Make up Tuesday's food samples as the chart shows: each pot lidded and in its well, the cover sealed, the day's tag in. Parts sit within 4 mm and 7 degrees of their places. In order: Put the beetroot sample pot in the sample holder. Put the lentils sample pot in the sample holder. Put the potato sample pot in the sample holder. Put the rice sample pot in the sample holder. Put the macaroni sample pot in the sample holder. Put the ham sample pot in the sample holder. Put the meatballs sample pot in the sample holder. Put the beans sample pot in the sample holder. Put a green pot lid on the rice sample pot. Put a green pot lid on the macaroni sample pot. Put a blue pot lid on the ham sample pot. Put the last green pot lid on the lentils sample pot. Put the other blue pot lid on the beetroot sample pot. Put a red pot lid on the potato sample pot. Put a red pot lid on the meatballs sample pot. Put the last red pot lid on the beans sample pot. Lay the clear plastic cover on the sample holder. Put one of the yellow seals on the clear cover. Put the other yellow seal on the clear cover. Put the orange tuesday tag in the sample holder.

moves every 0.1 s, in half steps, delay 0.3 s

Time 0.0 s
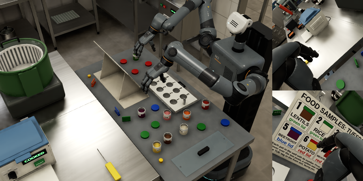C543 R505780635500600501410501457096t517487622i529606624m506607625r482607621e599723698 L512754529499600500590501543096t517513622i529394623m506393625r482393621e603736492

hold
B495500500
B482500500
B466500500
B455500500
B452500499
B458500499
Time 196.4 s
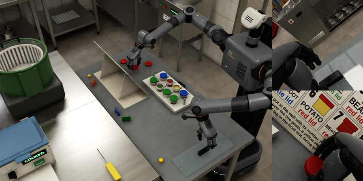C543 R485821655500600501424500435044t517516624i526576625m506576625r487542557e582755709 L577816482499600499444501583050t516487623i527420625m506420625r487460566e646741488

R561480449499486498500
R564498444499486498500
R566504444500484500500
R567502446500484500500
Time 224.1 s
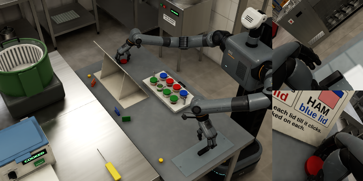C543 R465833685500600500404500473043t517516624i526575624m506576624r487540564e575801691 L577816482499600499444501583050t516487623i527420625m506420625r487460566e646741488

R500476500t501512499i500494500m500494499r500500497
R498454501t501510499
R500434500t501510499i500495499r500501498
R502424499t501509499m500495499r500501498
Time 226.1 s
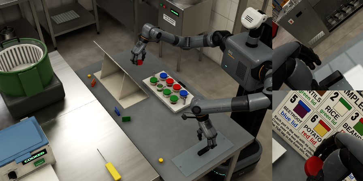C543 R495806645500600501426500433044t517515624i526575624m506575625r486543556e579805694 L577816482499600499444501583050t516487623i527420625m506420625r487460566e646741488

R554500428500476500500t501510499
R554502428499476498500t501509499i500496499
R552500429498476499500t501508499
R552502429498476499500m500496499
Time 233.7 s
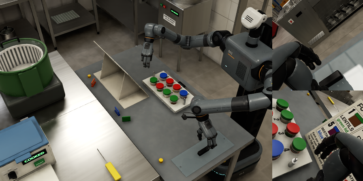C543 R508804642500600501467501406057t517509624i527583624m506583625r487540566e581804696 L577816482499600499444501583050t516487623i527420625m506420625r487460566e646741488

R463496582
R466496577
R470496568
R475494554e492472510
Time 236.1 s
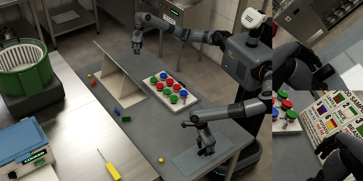C543 R493803675500600501467501406057t517509624i527583624m506583625r487540566e578791701 L577831481499600499444501583036t517480624i526427625m506427624r487460566e643747487

hold
L499500498t500493500i499505500m500505500
L499502496t500488500i499511500m500510500
Lt500487500i499512500m500511500
Lt500495500i499505500m500505500
Lt501493498i500502499m500502499r500500499
Lt502482493i499507497m500506497r500500497
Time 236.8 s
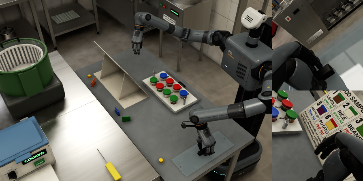C543 R493803675500600501467501406057t517509624i527583624m506583625r487540566e578791701 L577831480499600499444501583022t517472624i525434625m506433624r487460566e643747487

Lt503472488i499513495m500511494
Li499514495m500512495r500500497
Lt503473489i499516495m500514495r500500497
Lr500500497
Lm500514494r500500497
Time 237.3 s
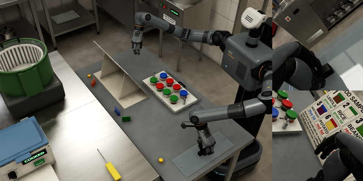C543 R493803675500600501467501406057t517509624i527583624m506583625r487540566e578791701 L577832480499600499444501583014t517467623i525437624m506436624r487460564e643747487

Lm500513494r500500497
hold
hold
L499494502t503474490i499514495r500499498
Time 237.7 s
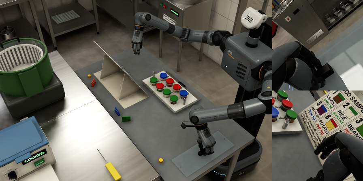C543 R493803675500600501467501406057t517509624i527583624m506583625r487540566e578791701 L577832480499600499444501583014t517468623i525437625m506437624r487460560e643747487

L499488502
L500480500
L502476499m500512495r500499499
L502472499
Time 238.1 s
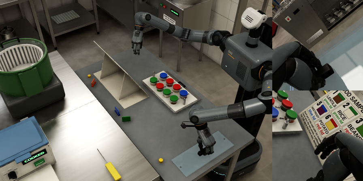C543 R493803675500600501467501406057t517509624i527583624m506583625r487540566e578791701 L577831480499600499444501583014t517468623i525437625m506437624r487459558e643747487

L500472500
L500478500
L500486500
Lt504475490r500499500
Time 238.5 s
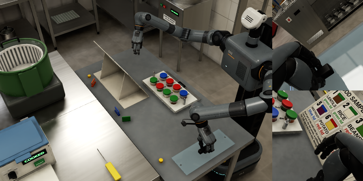C543 R493803675500600501467501406057t517509624i527583624m506583625r487540566e578791701 L577826480499600499444501583014t517468623i525437625m506437624r487458557e644746487

hold
hold
L499480504
L497458511500502500500
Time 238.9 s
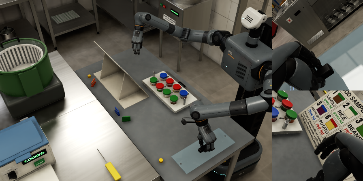C543 R493803675500600501467501406057t517509624i527583624m506583625r487540566e578791701 L577824480499600499444501583014t517468623i525437625m506437624r486458556e645745487

L496440516500504500500
L497432519500506500500
L493434529500510500500
L488446542500516500500
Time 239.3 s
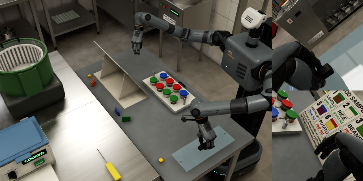C543 R493803675500600501467501406057t517509624i527583624m506583625r487540566e578791701 L576819482499600499445501584014t517468623i525437625m506437624r486457556e645743487

L483464556500522500500e489478513
L482482565500528500500e483482515
L480494567500530500500
L480498565500530500500
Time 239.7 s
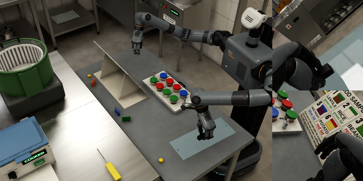C543 R493803675500600501467501406057t517509624i527583624m506583625r487540566e578791701 L574806489499600499453501588014t517468623i525437625m506437624r486457556e646738489

L480500565500530500500
L478498568500530500500
L479498570500530500500
L478498568500530500500
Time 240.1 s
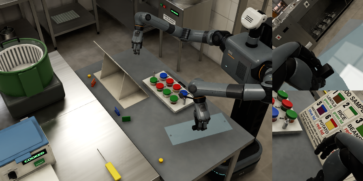C543 R493803675500600501467501406057t517509624i527583624m506583625r487540566e578791701 L570805503499600499474501597014t517468623i525437625m506437624r486457556e642735491

L478498566500530500500
L480498565500530500500
L481498569500530500500
L481496569500530500500
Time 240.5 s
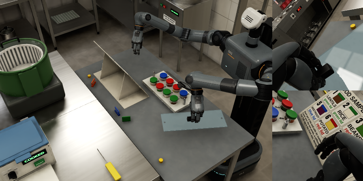C543 R493803675500600501467501406057t517509624i527583624m506583625r487540566e578791701 L565805518499600499496501600014t517468623i525437625m506437624r486457556e637735495

L480496567501528502500e474490525
L480498567501530502500
L480498567500530500500
L480500567500530500500
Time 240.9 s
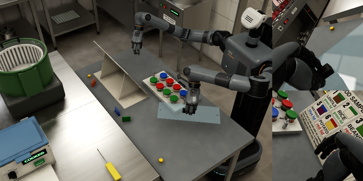C543 R493803675500600501467501406057t517509624i527583624m506583625r487540566e578791701 L560805532499600499518502598014t517468623i525437625m506437624r486457556e630734499

L480500565502530499500
L480500565502530499500t503476491m500512494
L478496566501530502500
L478494566501530502500
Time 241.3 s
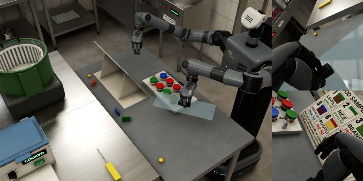C543 R493803675500600501467501406057t517509624i527583624m506583625r487540566e578791701 L556806547498600499540502592014t517468623i525437625m506437624r486457556e624733505

L480494567500530500500
L482496567500530500500
L482498567501530502500
L480498567501528502500
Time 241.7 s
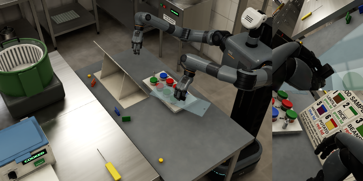C543 R493803675500600501467501406057t517509624i527583624m506583625r487540566e578791701 L551805561498600499559501581014t517468623i525437625m506437624r486457556e619733511

L481496569500522500500
L479496571500516500500
L476498576501512502500
L474498577501512502500
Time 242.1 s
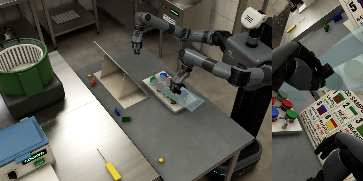C543 R493803675500600501467501406057t517509624i527583624m506583625r487540566e578791701 L547805576498600499575502566014t517468623i525437625m506437624r486457556e614734518

L477498572500510500500
L481500561502508499500
R502498499 L486508543502506501500
L493514522
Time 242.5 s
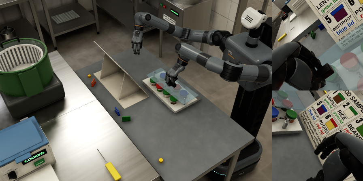C543 R493803675500600501467501406057t517509624i527583624m506583625r487540566e578791701 L542805592498600499581502559014t517468623i525437624m506437624r486457556e607735530

L498514509
L501508502
L500506500
L500504500
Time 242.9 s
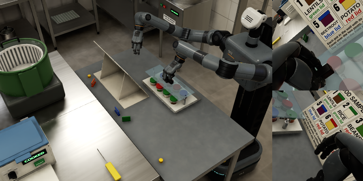C543 R493803675500600501467501406057t517509624i527583624m506583625r487540566e578791701 L539808600498600500583501556014t517468623i525437624m506437624r486457556e604738538

hold
hold
hold
hold
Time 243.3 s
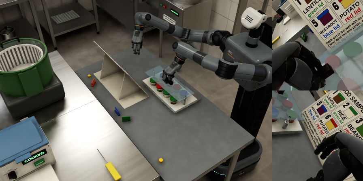C543 R493803675500600501467501406057t517509624i527583624m506583625r487540566e578791701 L539809601498600500583502556014t517468623i525437624m506437624r486457556e604739538

hold
L502496499
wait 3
L502502499498502501500
L502506499
L500506500500502500500
L500506500
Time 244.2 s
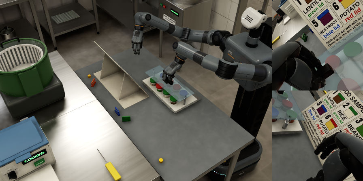C543 R493803675500600501467501406057t517509624i527583624m506583625r487540566e578791701 L539809600498600500583502556014t517468623i525437624m506437624r486457556e604739538

L500504500500502500500
hold
hold
L502498499
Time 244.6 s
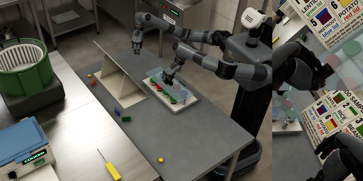C543 R493803675500600501467501406057t517509624i527583624m506583625r487540566e578791701 L539811600498600500584502555014t517468623i525437624m506437624r486457556e604739538

hold
hold
hold
L502500499
L502502499
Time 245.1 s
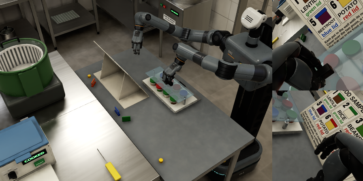C543 R493803675500600501467501406057t517509624i527583624m506583625r487540566e578791701 L539811600498600500584502554014t517468623i525437624m506437624r486457556e603739538

L502504499
L502504499
L502506499
L502506499
L500506500
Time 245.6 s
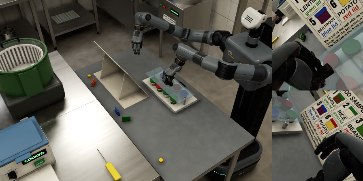C543 R493803675500600501467501406057t517509624i527583624m506583625r487540566e578791701 L539812600498600500584502554014t517468623i525437624m506437624r486457556e603740538

L499506498
L501506498
L502504499
L500504500
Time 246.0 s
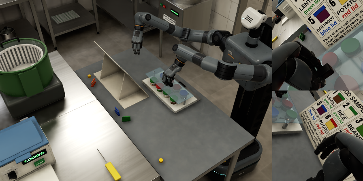C543 R493803675500600501467501406057t517509624i527583624m506583625r487540566e578791701 L539814601498600500584502554014t517468623i525437624m506438624r486457556e603740538

L500504500
L500502500
L502502501
L502502501
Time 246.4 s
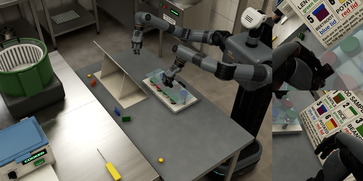C543 R493803675500600501467501406057t517509624i527583624m506583625r487540566e578791701 L539815601498600500584502554014t517468623i525437624m506437624r486457556e603741539

L502504499
hold
L500498500
hold
hold
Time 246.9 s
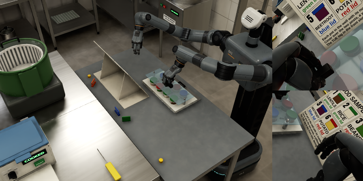C543 R493803675500600501467501406057t517509624i527583624m506583625r487540566e578791701 L539816601498600500584502554014t517468623i525437624m506438624r486457556e603741539

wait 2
Lt502475490i499515494
L502500499t502481493i499511496m500509496
Lt501493498i500504499m500503499
Lt500501500i500499500m500499500
Lt500501500i500499500m500499500
Lt500502500i500498500m500498500
L500500500t500502500i500498500m500498500
Lt500506500i501494500m500494500r500501502
Lt500509500i501492500m500492500r500501505
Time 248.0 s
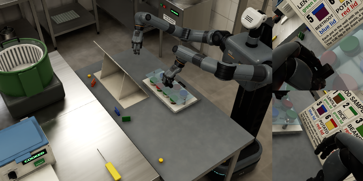C543 R493803675500600501467501406057t517509624i527583624m506583625r487540566e578791701 L539816601498600500584502554018t517470623i525435625m506436624r486457556e603741539

Lm500494500r500503506
Li500497500r500502506
Lr500501505
Lr500500504
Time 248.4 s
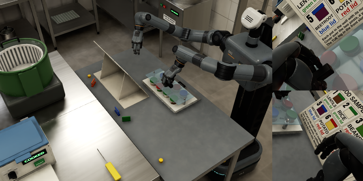C543 R493803675500600501467501406057t517509624i527583624m506583625r487540566e578791701 L539816601498600500584502554031t517477623i526429625m506429624r487458560e603741539

L500496500
L502478499
L501460496
L497454472500498500500
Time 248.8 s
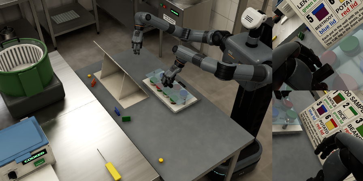C543 R493803675500600501467501406057t517509624i527583624m506583625r487540566e578791701 L539816601498600500584502554036t517480623i526427625m506427624r487460566e603741539

L494460446
L490474422
L487490410t500502500i500498500m500497500
L486500405500498500500
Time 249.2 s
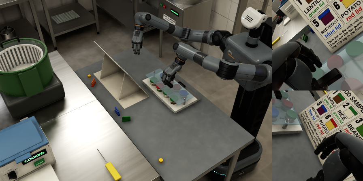C543 R493803676500600501467501406057t517509624i527583624m506583625r487540566e578791701 L539808597498600500583502555036t517480623i526427625m506427624r487460566e604738536

L486502405
L488500406499498498500
L489500408
L486500406500498500500
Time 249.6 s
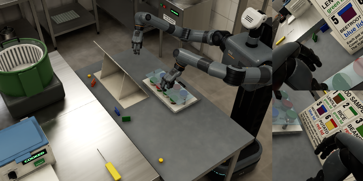C543 R493803675500600501467501406057t517509624i527583624m506583625r487540566e578791701 L536806578497600500583502556039t517481623i526426625m506425624r487460566e610737523

L486500405
L486502405500498500500
L486502406
L488502406500498500500
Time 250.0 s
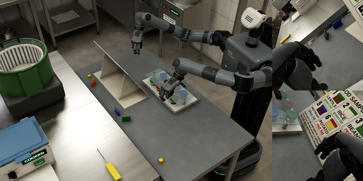C543 R493803675500600501467501406057t517509624i527583624m506583625r487540566e578791701 L533806558498600500582502557040t517482623i526425625m506425624r487460566e616738511

L490502405
L490502405500498500500
L486500406500496500500
L484500405
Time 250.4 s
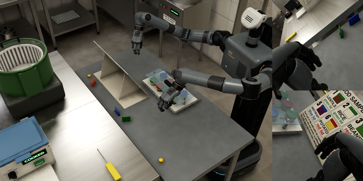C543 R493803675500600501467501406057t517509624i527583624m506583625r487540566e578791701 L530806537498600500582501557040t517482623i526425625m506425624r487460566e623740502

L484498405
L486500406
L488500406501498502500
L488502404
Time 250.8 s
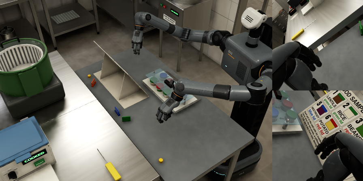C543 R493803675500600501467501406057t517509624i527583624m506583625r487540566e578791701 L527807517499600500581501559040t517482623i526425625m506425624r487460566e629743497

L484500407
L484502407498498501500
L486502406
L489506408500498500500
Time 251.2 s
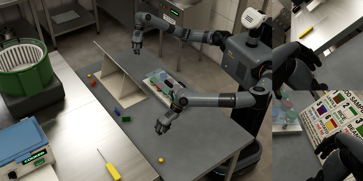C543 R493803675500600501467501406057t517509624i527583624m506583625r487540566e578791701 L524807497498600500580501560040t517482623i526425625m506425624r487460566e632746493

L490514412
L492540436499498502500
L494568460
L497578480
